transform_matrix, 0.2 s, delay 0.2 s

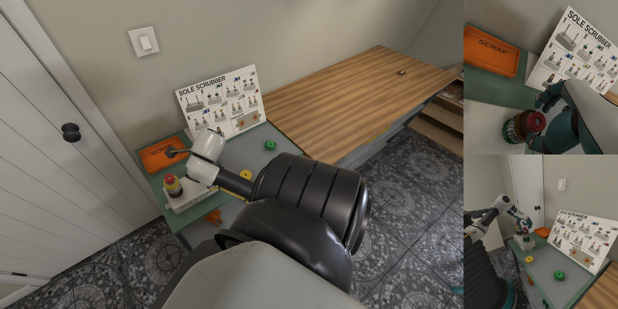R 342 -368 177, 1 1 -100, 72 -69 0, 42, tips 15 18 124, 24 75 125, 6 76 125, -10 40 66, -21 39 59. Base. Head -57 52. Camera 29 -68 750, 33 -51 -79, -84 -54 0
matrix: 0.691 0.723 0.007 0.342 0.723 -0.691 0.005 -0.368 0.009 0.002 -1.000 0.177; gripper: 0.042; thumb: 0.015 0.018 0.124; index: 0.024 0.075 0.125; middle: 0.006 0.076 0.125; ring: -0.010 0.040 0.066; little: -0.021 0.039 0.059
base: 0.000 0.000 0.000
head: -0.998 0.911

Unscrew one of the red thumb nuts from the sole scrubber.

matrix: 0.934 0.356 -0.002 0.343 0.356 -0.934 0.001 -0.366 -0.002 -0.001 -1.000 0.176; gripper: 0.028; thumb: 0.015 0.027 0.123; index: 0.023 0.071 0.125; middle: 0.006 0.073 0.124; ring: -0.010 0.040 0.065
head: -0.995 0.911
